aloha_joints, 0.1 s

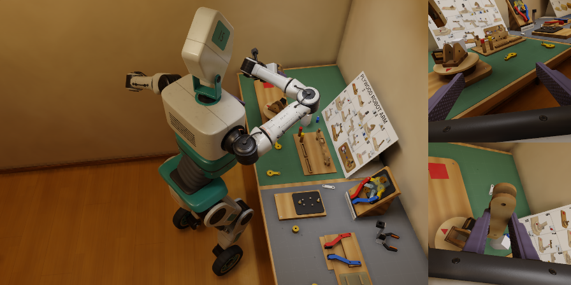R joints 102 7 -88 106 -127 100 57, 521 27 252, 76 -6 -65, 38 -77 51, 31. L joints -29 64 -9 125 -38 34 -103, 323 121 80, 33 -93 -18, -94 -33 0, 128. Torso joints 310. Base. Camera -522 -830 1407, 37 51 -77, 77 -64 -5
[-0.501, 1.109, -0.159, 2.177, -0.670, 0.592, -1.796, 1.00, 1.772, 0.119, -1.536, 1.847, -2.214, 1.752, 0.988, 0.25, 0.310, 0.000, 0.000, 0.000]

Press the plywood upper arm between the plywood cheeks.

[-0.500, 1.108, -0.161, 2.176, -0.671, 0.592, -1.797, 1.00, 1.802, 0.103, -1.590, 1.928, -2.213, 1.759, 1.335, 0.00, 0.311, 0.000, 0.000, 0.000]
